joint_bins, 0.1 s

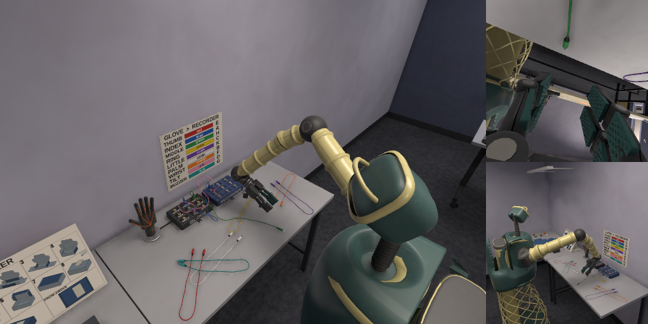R joints 116 20 20 86 -33 -99 9, 642 -308 128, -83 -21 -51, 25 -97 0, 50. Torso joints 656. Base. Camera -9 565 1152, 58 -58 -58, -70 -72 3

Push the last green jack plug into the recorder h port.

120 126 125 126 130 124 127 114 129 128 128 128
